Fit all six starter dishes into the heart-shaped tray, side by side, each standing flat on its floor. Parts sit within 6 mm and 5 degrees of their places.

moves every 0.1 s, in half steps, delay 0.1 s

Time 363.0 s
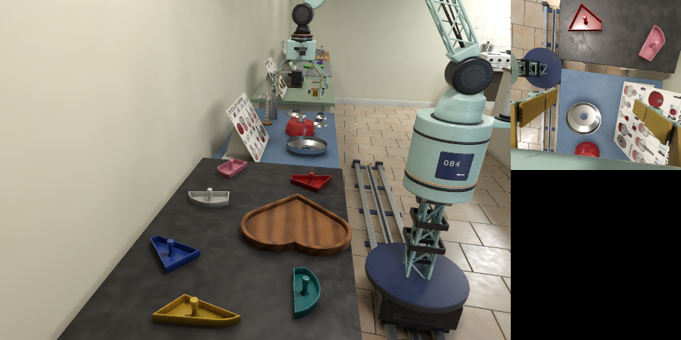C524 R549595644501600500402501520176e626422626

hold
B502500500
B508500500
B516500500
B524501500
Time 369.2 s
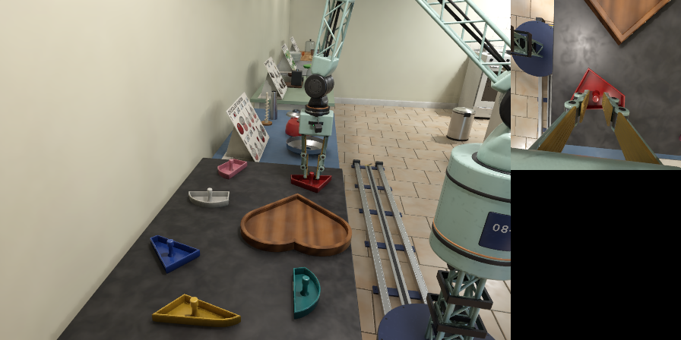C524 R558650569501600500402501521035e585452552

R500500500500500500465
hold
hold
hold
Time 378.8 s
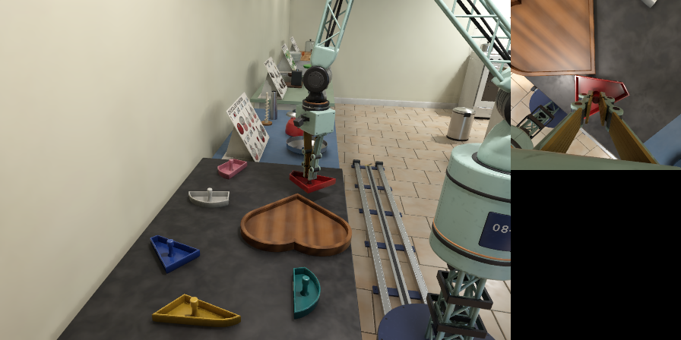C524 R552640541501600500459500591016e584442527

R485496442497526501500
R485498442498524499500
R487500443498524499500
R485502444497526501500
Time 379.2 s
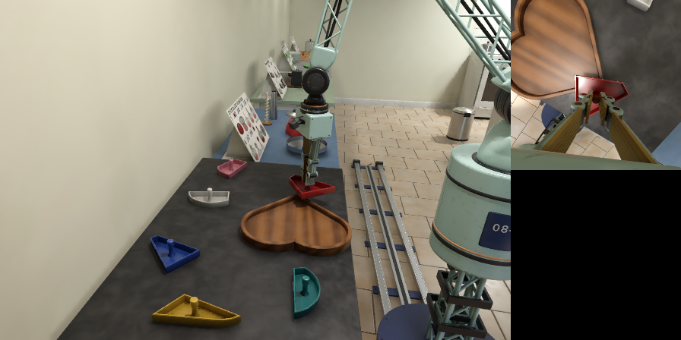C524 R549639529501600500478500598016e581442517

R485504444497526501500
R487506445497524501500
R488508448497522501500
R489508456497516501500
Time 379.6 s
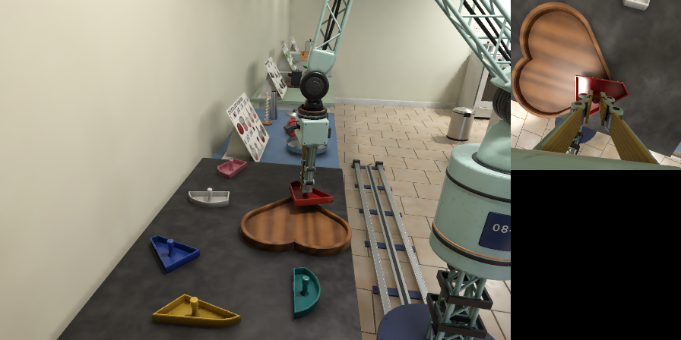C524 R546640518500600500496500600016e579443510

R492508466
R497510478
R498512487498500499500
hold
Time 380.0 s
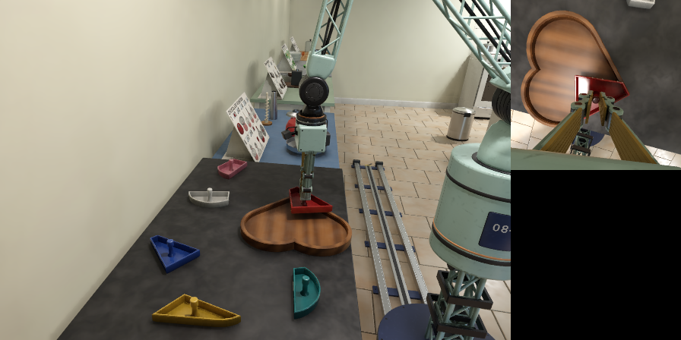C524 R544643509500600500503500600016e575445504

R500502500
hold
hold
hold
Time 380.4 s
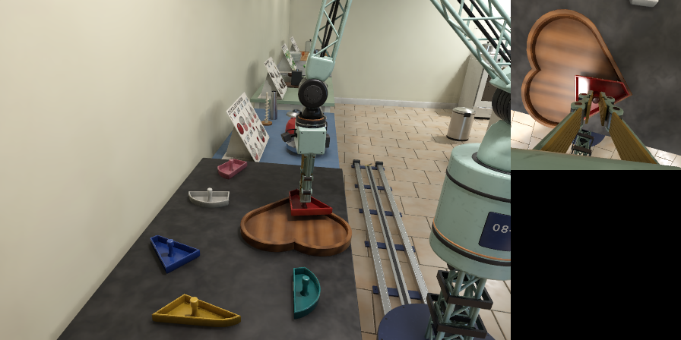C524 R544644509500600499503501600016e575446505

R503498499
R505500497
R507502498
R506504500
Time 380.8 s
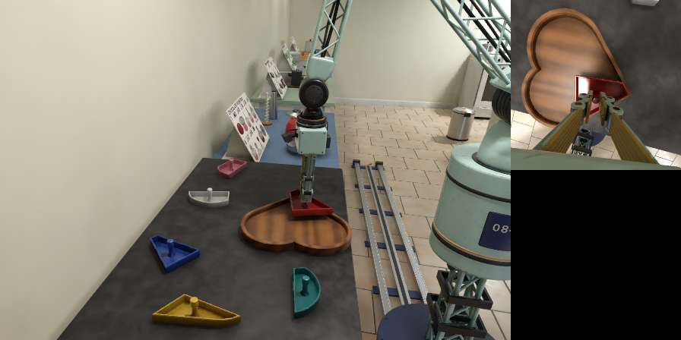C524 R545644509500600499503501600016e575446504

R502504501500498500500
R500506500
R500506500
R500506500
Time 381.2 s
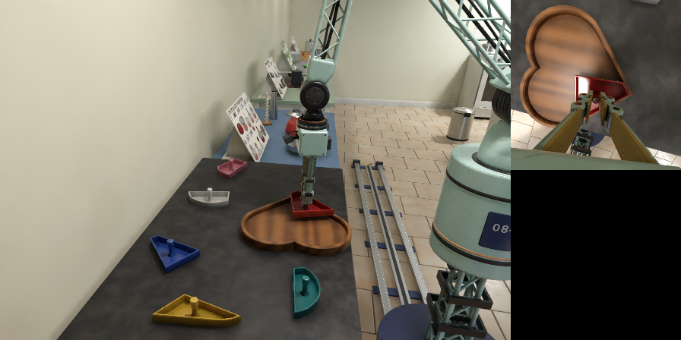C524 R545646509500600499502501600016e574447505

R500506500
R499506502
R501506503
R502508501
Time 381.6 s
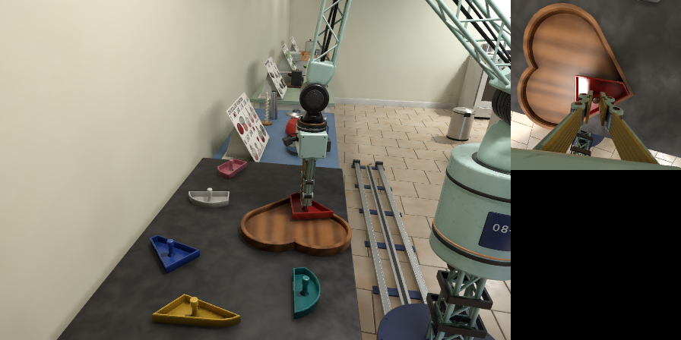C524 R545647509500600499502501600016e572448505

R500508500
R500506500
R500502500
hold
hold
